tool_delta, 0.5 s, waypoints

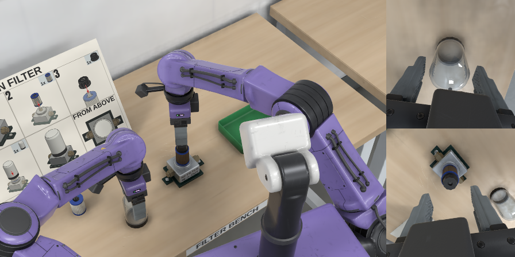R -51 1127 983, 0 100 0, 7 0 -100, 60. L -166 1220 834, 0 100 0, 40 0 -92, 74. Base. Camera 1300, -1 75 66, 100 2 0

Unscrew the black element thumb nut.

R500500500500500500500 L501500463500500500500
